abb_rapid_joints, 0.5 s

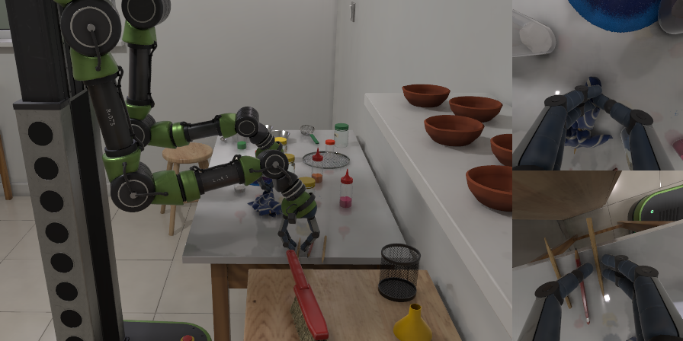R joints -19 2 98 -19 -64 -150, 523 -107 21, 0 0 -100, -99 15 0, 12, tips 0 -15 145, 12 14 147, -12 14 147. L joints 0 -15 117 -12 -63 -161, 431 242 36, 0 0 -100, 95 30 0, 0, tips 0 2 141, 12 -3 143, -12 -7 145. Torso joints 618. Base. Camera 507 -1347 728, -7 93 -37, 100 7 -1
T_ROB_R: MoveAbsJ [-18.5,1.5,98.0,-19.0,-63.9,-150.1], vmax, fine, tool0;
T_ROB_R: g_MoveTo 11.6;
T_ROB_R: Set_thumb [0.0,-14.9,145.3];
T_ROB_R: Set_index [11.5,14.0,146.7];
T_ROB_R: Set_middle [-11.5,13.6,146.5];
T_ROB_L: MoveAbsJ [0.1,-15.0,116.6,-12.3,-63.4,-160.9], vmax, fine, tool0;
T_ROB_L: g_MoveTo 0.0;
T_ROB_L: Set_thumb [0.0,2.2,141.0];
T_ROB_L: Set_index [11.5,-2.6,143.1];
T_ROB_L: Set_middle [-11.5,-7.0,145.1];
Set_torso [617.7];
Set_base [0.0,0.0,0.0];

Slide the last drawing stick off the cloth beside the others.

T_ROB_R: MoveAbsJ [-20.7,1.6,101.1,-19.4,-67.7,-150.2], vmax, fine, tool0;
T_ROB_R: g_MoveTo 13.5;
T_ROB_R: Set_thumb [0.0,-15.9,145.3];
T_ROB_R: Set_index [11.5,14.1,146.7];
T_ROB_R: Set_middle [-11.5,13.8,146.5];
T_ROB_L: Set_thumb [0.0,-10.0,134.6];
T_ROB_L: Set_index [11.5,6.6,138.7];
T_ROB_L: Set_middle [-11.5,7.7,138.0];
Set_base [0.0,-0.1,0.0];
